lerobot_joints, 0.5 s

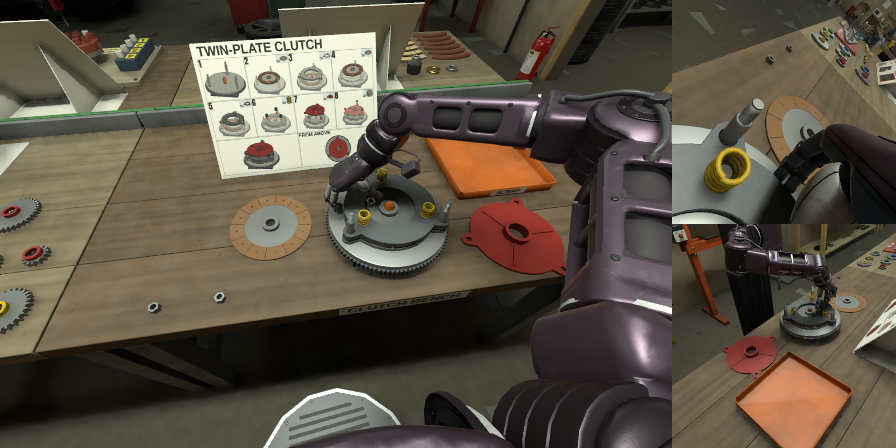R joints 100 49 -109 97 120 -55 -51, 481 -130 926, 0 -9 -100, 4 100 -9, 72, tips 6 -25 95, 18 60 106, 3 58 105, -8 34 55, -18 33 50. Torso joints 628. Base. Head -13 52. Camera 124 -19 1342, 60 -14 -79, -23 -97 0
{"j1.pos": 99.6, "j2.pos": 48.9, "j3.pos": -109.2, "j4.pos": 97.1, "j5.pos": 119.7, "j6.pos": -54.6, "j7.pos": -51.3, "grip.pos": 89, "thumb_x.pos": 6.3, "thumb_y.pos": -25.4, "thumb_z.pos": 94.8, "index_x.pos": 17.6, "index_y.pos": 60.2, "index_z.pos": 105.6, "middle_x.pos": 3.2, "middle_y.pos": 58.0, "middle_z.pos": 105.2, "ring_x.pos": -8.4, "ring_y.pos": 34.3, "ring_z.pos": 55.1, "little_x.pos": -18.1, "little_y.pos": 33.2, "little_z.pos": 49.7, "t1.pos": 628.0, "forward.pos": 0.0, "left.pos": 0.0, "turn_left.pos": 0.0, "pan.pos": -13.2, "tilt.pos": 52.0}

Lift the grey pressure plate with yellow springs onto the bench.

{"j1.pos": 98.7, "j2.pos": 49.1, "j3.pos": -109.3, "j4.pos": 97.4, "j5.pos": 119.1, "j6.pos": -53.9, "j7.pos": -51.5, "grip.pos": 89, "thumb_x.pos": 6.4, "thumb_y.pos": -25.4, "thumb_z.pos": 94.9, "index_x.pos": 17.7, "index_y.pos": 60.0, "index_z.pos": 105.5, "middle_x.pos": 3.3, "middle_y.pos": 57.9, "middle_z.pos": 105.3, "ring_x.pos": -8.5, "ring_y.pos": 34.2, "ring_z.pos": 54.3, "little_x.pos": -17.3, "little_y.pos": 32.8, "little_z.pos": 49.9, "t1.pos": 628.0, "forward.pos": 0.0, "left.pos": 0.0, "turn_left.pos": 0.0, "pan.pos": -13.2, "tilt.pos": 52.0}
